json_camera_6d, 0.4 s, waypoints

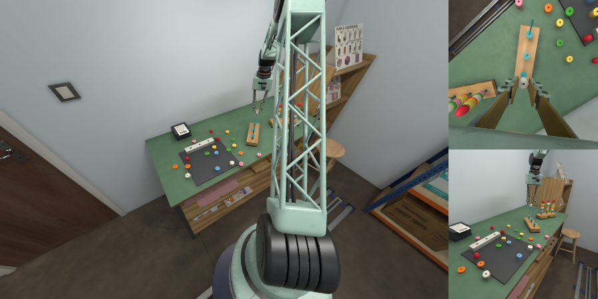R 246 -295 1109, 0 69 72, -98 -16 16, 29. Camera 785, 0 -69 -72
{"arm": {"position": [0.246, -0.295, 1.109], "rotation": [-0.222, 0.703, -0.676, -0.975, -0.158, 0.155], "gripper": 0.029}}

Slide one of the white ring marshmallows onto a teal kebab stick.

{"arm": {"position": [0.245, -0.265, 1.142], "rotation": [-0.222, 0.703, -0.675, -0.975, -0.158, 0.155], "gripper": 0.023}}
